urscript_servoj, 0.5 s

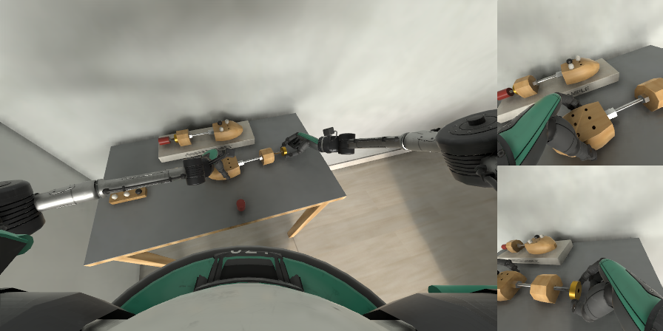R joints 77 35 -134 56 36 39 112, 533 -151 826, -21 75 -62, 97 26 -2, 18, tips 13 25 124, 14 71 125, 6 45 63, -10 43 56, -22 42 51. L joints 46 47 -84 108 8 -56 109, 453 95 827, 11 -35 -93, -95 -31 0, 77, tips 15 0 126, 24 -91 126, 7 -92 125, -10 -43 55, -22 -42 51. Torso joints 347. Base. Head 0 54. Camera 87 0 1392, 55 0 -83, 0 -100 0
servoj([1.3355, 0.6030, -2.3346, 0.9817, 0.6196, 0.6764, 1.9554]) # right
rq_move(208) # right
set_thumb([0.013, 0.025, 0.124]) # right
set_index([0.014, 0.071, 0.125]) # right
set_middle([0.006, 0.045, 0.063]) # right
set_ring([-0.010, 0.043, 0.056]) # right
set_little([-0.022, 0.042, 0.051]) # right
servoj([0.8063, 0.8197, -1.4724, 1.8814, 0.1455, -0.9806, 1.9101]) # left
rq_move(51) # left
set_thumb([0.015, 0.000, 0.126]) # left
set_index([0.024, -0.091, 0.126]) # left
set_middle([0.007, -0.092, 0.125]) # left
set_ring([-0.010, -0.043, 0.055]) # left
set_little([-0.022, -0.042, 0.051]) # left
set_torso([0.347])
set_base([0.000, 0.000, 0.0000])
set_head([0.0017, 0.9507])

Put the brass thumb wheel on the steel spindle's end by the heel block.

servoj([1.2933, 0.6354, -2.2212, 1.0092, 0.4952, 0.6282, 2.0016]) # right
rq_move(247) # right
set_thumb([0.016, 0.046, 0.118]) # right
set_index([0.018, 0.050, 0.119]) # right
set_ring([-0.011, 0.044, 0.055]) # right
set_little([-0.022, 0.042, 0.052]) # right
servoj([0.8033, 0.8144, -1.4759, 1.8711, 0.1430, -0.9722, 1.9094]) # left
rq_move(91) # left
set_thumb([0.016, -0.041, 0.124]) # left
set_index([0.022, -0.068, 0.125]) # left
set_middle([0.006, -0.072, 0.123]) # left
set_ring([-0.011, -0.044, 0.055]) # left
set_little([-0.021, -0.041, 0.051]) # left
